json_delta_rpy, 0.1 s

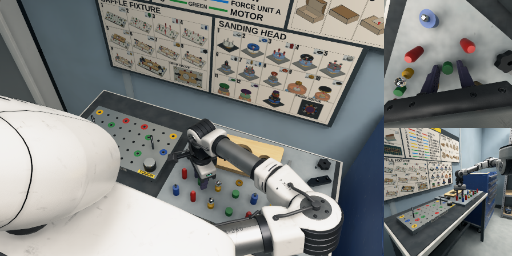R 610 -16 40, 0 0 -100, 70 71 0, 36. Base. Camera 97 -208 887, 62 27 -74, 39 -92 0

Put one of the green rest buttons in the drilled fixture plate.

{"arm": {"position": {"x": 0.0, "y": -0.1, "z": -0.3}, "grip": 0.08}}
